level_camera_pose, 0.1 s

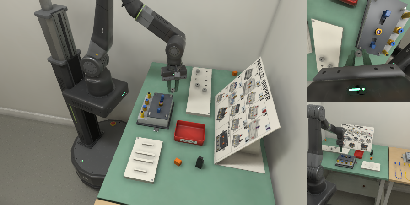R 88 667 813, 0 100 0, -99 0 -15, 22. Base. Camera 774, 0 68 73, 100 1 0
R522667453500600500401500485022 B500500500

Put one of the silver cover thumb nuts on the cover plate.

R521668453500600500402500481000
